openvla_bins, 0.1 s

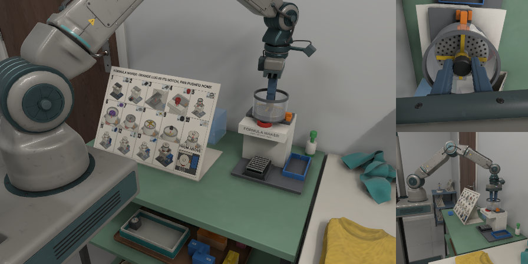R 215 -105 919, 0 88 47, -33 44 -83, 25. Base. Camera 582, 0 -88 -47

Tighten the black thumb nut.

128 128 128 128 155 142 50 128 128 128
